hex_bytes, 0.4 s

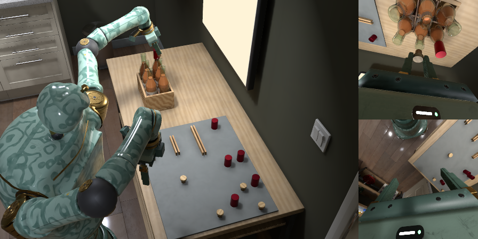R -103 980 794, 0 100 0, 23 0 97, 110. L -116 1043 1565, 33 94 9, -28 1 96, 26. Base. Camera 2161, -1 69 72, 100 1 0

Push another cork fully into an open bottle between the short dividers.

8008008008008008000008117FF84A800800800FFF800800800
